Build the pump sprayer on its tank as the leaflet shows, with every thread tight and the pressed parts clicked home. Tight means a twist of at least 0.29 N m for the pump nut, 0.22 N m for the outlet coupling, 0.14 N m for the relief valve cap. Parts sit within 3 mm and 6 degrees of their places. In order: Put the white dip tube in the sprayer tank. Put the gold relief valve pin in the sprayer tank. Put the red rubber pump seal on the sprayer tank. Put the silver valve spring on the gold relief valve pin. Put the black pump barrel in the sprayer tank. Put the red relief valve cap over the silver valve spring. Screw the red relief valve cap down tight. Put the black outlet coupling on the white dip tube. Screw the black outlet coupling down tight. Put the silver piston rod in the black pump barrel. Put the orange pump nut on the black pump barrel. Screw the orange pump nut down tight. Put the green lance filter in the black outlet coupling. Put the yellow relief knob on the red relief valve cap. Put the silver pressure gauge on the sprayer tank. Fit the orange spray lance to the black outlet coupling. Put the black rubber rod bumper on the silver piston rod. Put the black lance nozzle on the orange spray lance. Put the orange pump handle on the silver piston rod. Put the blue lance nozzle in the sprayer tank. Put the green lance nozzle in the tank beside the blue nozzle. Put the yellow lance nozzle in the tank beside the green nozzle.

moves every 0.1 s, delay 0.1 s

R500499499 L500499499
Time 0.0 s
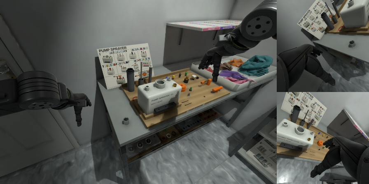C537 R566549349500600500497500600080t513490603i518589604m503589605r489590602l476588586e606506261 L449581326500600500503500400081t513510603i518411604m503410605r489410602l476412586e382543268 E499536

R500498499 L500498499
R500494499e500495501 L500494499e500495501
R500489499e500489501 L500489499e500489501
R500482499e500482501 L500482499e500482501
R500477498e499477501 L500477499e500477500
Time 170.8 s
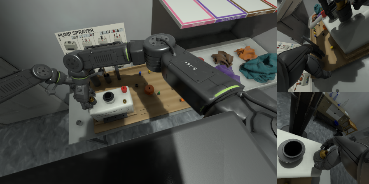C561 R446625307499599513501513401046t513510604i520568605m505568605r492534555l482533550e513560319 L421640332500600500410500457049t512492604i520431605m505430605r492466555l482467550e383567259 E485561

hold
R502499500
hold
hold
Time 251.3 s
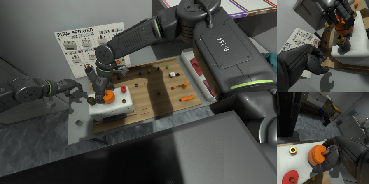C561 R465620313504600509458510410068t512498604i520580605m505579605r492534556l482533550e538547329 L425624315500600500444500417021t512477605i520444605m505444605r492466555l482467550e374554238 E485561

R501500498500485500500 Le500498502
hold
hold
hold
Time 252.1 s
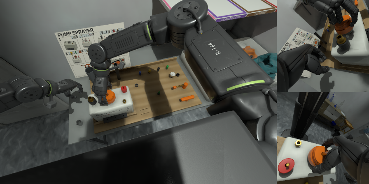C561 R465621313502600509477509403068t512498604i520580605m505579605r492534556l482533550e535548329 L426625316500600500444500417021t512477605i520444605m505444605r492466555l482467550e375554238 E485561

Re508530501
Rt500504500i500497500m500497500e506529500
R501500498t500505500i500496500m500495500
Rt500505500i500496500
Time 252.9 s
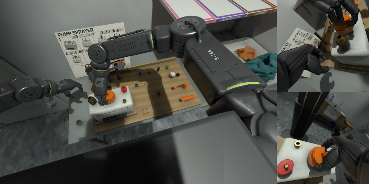C561 R465621313503600509472509405057t512506604i520573605m505578605r492534556l482533550e539557329 L426625316500600500444500417021t512477605i520444605m505444605r492466555l482467550e375554238 E485561

R501500500500544500500t501506500i500498500m500496500r500500499l500500499
R501500500500556500500t502513500i499495500m500493500r500500497l500500498
R501500500500563501500t502518499i499492500m500491499l501500498
R501500500500564501500t502516499i499492500l501500498e520469502
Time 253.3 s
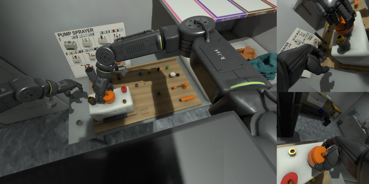C561 R465621313508599507429511431053t512508605i520573605m505575605r492534554l482533549e549555330 L426625316500600500443500418021t512477605i520444605m505444605r492466555l482467550e374554238 E485561

R501500499500562501500t501517498i499489500m500492499r500500498l501501498e506464500
R502501499500559500500r500500498 Le500499501
R501501499500560500500r500500498l500500498
R501501500500563500500r500500498l500500498
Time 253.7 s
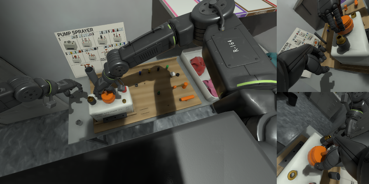C561 R465621313510599499401510506052t511509605i521573605m505575605r492534551l482534546e551546331 L425625316500600500444500417021t512477605i520444605m505444605r492466555l482467550e374554239 E485561

R501501500500561501500
R501501501501556501500t504517498r500500498l500500498
R501501500501539500500
R501500500501521499500
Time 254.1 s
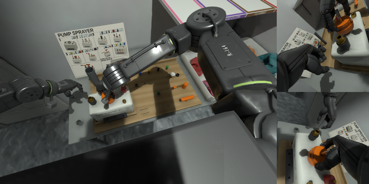C561 R465621313506600494425509566052t511508605i521572606m505573605r492534549l482534544e547555331 L425625316500600500444500417021t512477605i520444605m505444605r492466555l482467550e374554239 E485561

Rr500501499l500501499
hold
R501500500
Rt502515499i498492500m500495500r500501499
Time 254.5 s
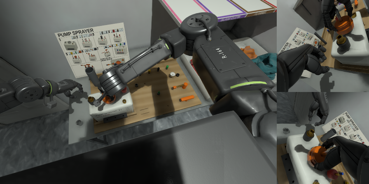C561 R465621313506600494430509571052t512508605i521572606m505573605r492535548l482535543e546556330 L425625316500600500444500417021t512477605i520444605m505444605r492466555l482467550e374554239 E485561

Rt501506500i499497500m500498500
Rt500499500i500501500m500501500r500499500
Rt500499500r500499501
Rt500499500i500502500m500503500
Rt500499500i500503500m500503500
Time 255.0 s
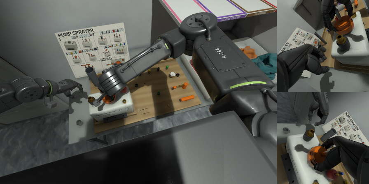C561 R465621313507600494430509571055t511506605i521573606m505574605r492534548l482535543e546556330 L425625316500600500444500417021t512477605i520444605m505444605r492466555l482467550e374554239 E485561

Rt500496500i500506500m500505500l500500501
Rt501493500i500508500m500504500r500500503l500500502
R501500499i499505500r500499503l500499503
Rt501497500i499501500r500499503
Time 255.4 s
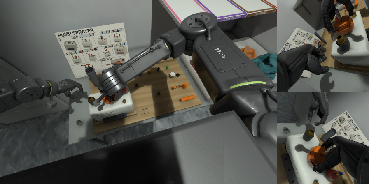C561 R465621313507600493430509571067t512500605i521581606m505579605r492534551l482535545e546556330 L426625316500600500444500417021t512477605i520444605m505444605r492466555l482467550e374554239 E485561

R501500499500499500500l501498504
R501499499500490500500r500500502
R501499499500478501500r500501503l500499503e510489501
R501498499500461501500
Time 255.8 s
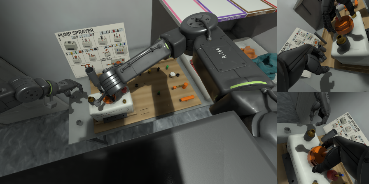C561 R465621313508600495419509559068t512499605i520580606m505579605r492534554l482533549e547555330 L426625316500600500444500417021t512477605i520444605m505444605r492466555l482467550e374554239 E485561

R502498499500448502500r500500502l500500501
R502498499500442502500
R502498499500444503500
R501498500500447503500
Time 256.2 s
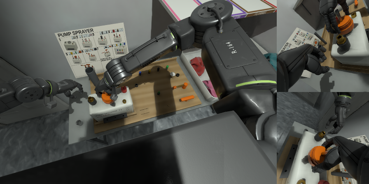C561 R465621313508600500400508496068t512499605i520580606m505579605r492533555l482533550e551546330 L425625316500600500444500417021t512477605i520444605m505444605r492466555l482467550e374554238 E485561

R500498500500448503500e500510500
R499498500499448503500
R501499498497444503500
R502499498497439503500e480535498
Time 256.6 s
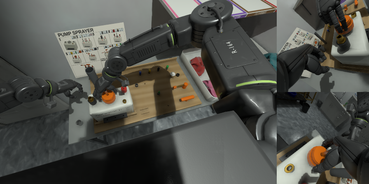C561 R465621313505600503418506444068t512499605i520580606m505579605r492533555l482533550e551552331 L426625316500600500444500417021t512477605i520444605m505444605r492466555l482467550e374554238 E485561

R502500498497436502500
R501500498497435502500e455515494
R501500498497439501500e450497492
R501500499498445500500e449482490
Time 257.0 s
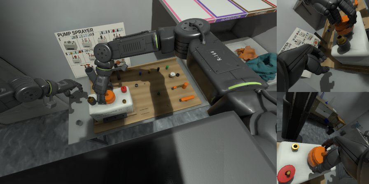C561 R465621313500600501480501402068t512499605i520580606m505579605r492533555l482533550e538559329 L425625316500600500444500417021t512477605i520444605m505444605r492466555l482467550e374554238 E485561

R501500500499462500500
R502500500500480500500
hold
hold
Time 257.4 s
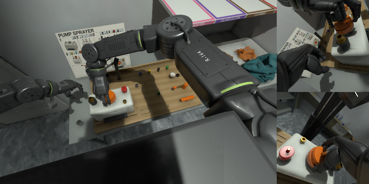C561 R465622313500600500513500401068t512499605i520580606m505579605r492533555l482533550e529556327 L426626316500600500444500417021t512477605i520444605m505444605r492466555l482467550e375555239 E485561

hold
hold
hold
Rt500503500i500497500m500495500e496497500
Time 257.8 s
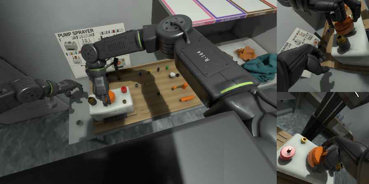C561 R465622313500600500513500401068t512499605i520580606m505579605r492533555l482533550e528556327 L426626316500600500444500417021t512477605i520444605m505444605r492466555l482467550e375555239 E485561

R501499499t500504500i500496500 Le500501501
Rm501495500
Rt500503500i500496500m501495500
Rt500503500i500496500m500495500
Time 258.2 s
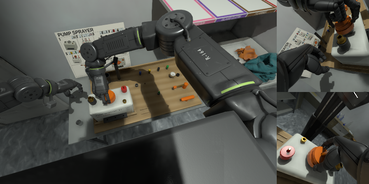C561 R465621313500600500513500401059t513503605i520575606m505574605r492533555l482533550e528553327 L426625316500600500444500417021t512477605i520444605m505444605r492466555l482467550e375554239 E485561

Rt500503500m500495500
Rt500503500i500496500m499500500
Rt500503500i500496500m500501500
Rt500499500i500496500
Rt500504500i500499500m500497500e497494499
R501500499500501500500t500511500i499496500m500493500r500500498l500501498
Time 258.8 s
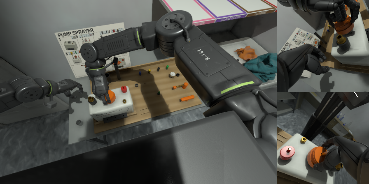C561 R465621313500600500513500401053t513506605i520572606m505572605r492533555l482533550e528553327 L426625316500600500444500417021t512477605i520444605m505444605r492466555l482467550e374554239 E485561

R501500499500504500500t501517499i499492500m500491499l501500498
R501500499500507500500r500500497l501500498
R501499499500509500500t501516498i499491499m500491498l501500498
R501499499500511500500r500500498l500500498
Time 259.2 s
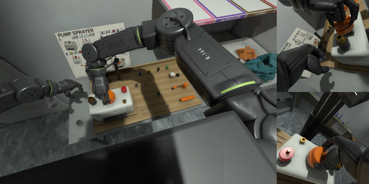C561 R465622313500600500507500400051t513507605i520571606m505571605r492533553l483533547e528552327 L426625316500600500444500417021t512477605i520444605m505444605r492466555l482467550e374554239 E485561

R501499499500514500500r500500498l500500498
R501499499500516500500r499500498l500500498
R501499500500515500500
R501499499500512500500r500500498l500501498
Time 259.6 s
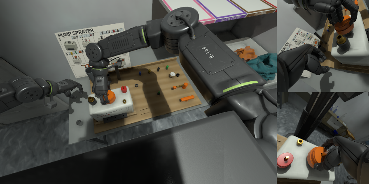C561 R465622313501600500489500401051t513507605i520570605m506570605r492533550l482533545e532552328 L426625316500600500444500417021t512477605i520444605m505444605r492466555l482467550e374554239 E485561

R501499499500508500500
R501499499500505500500
Rr500501499l500501499
hold
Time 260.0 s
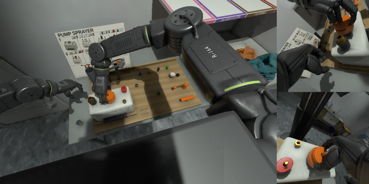C561 R465622312501600500482500402051t513507605i520570605m506570605r492534548l482534543e534552329 L426625316500600500444500417021t512477605i520444605m505444605r492466555l482467550e374554239 E485561

hold
R501499499500508501500
R501499500500516501500r499501499
R502500500500522500500
R502500500500523500500
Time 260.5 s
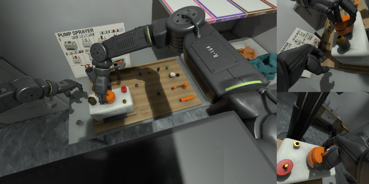C561 R465622312500600500471500404051t513507605i520570605m506570605r492534548l482535543e538551329 L426625316500600500444500417021t512477605i520444605m505444605r492466555l482467550e374554239 E485561

R502500500500523500500e515492502 Le500499502
R501500500500523500500
R501500500500523500500
R501500500500523500500
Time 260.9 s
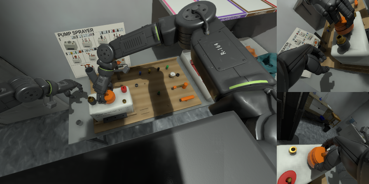C561 R465621313501600500443501418051t510507604i521570605m506571605r491535547l482535543e543548330 L425624316500600500444500417021t512477605i520444605m505444605r492466555l482467550e374553239 E485561

R501500500500523501500t505516499r500501499
R501500500500524500500t508516499m498490499e509484500
R501499501501524500500 Le500502500
R500500501501523500500t512517499i498494500r500501500e499475497
